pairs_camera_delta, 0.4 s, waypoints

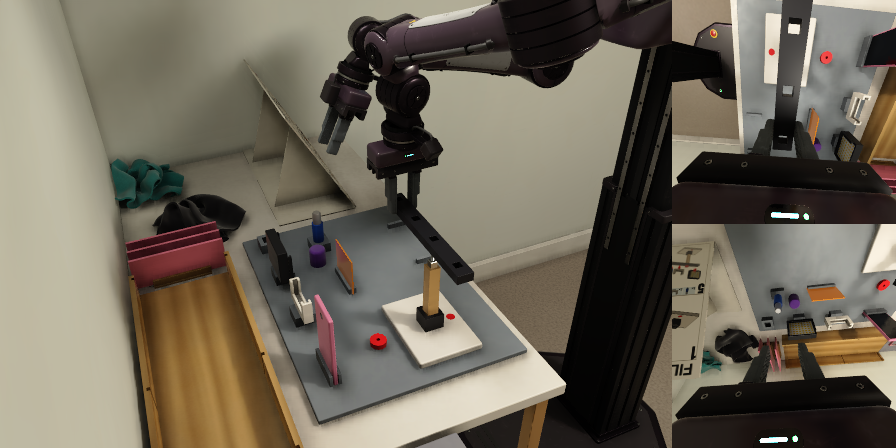R -14 -157 1151, -35 85 40, 34 51 -79, 40. L 116 -36 1047, 6 82 56, -94 24 -26, 28. Base. Camera 777, -6 -83 -56

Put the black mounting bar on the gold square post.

R: position x=+1 y=+0 z=+0 rotation rx=-0.2 ry=-0.2 rz=+0.1 | L: position x=-3 y=+6 z=+4 rotation rx=-0.1 ry=-0.2 rz=+0.2 grip=-27 | base forward=+0 left=+0 turn_left=+0.0
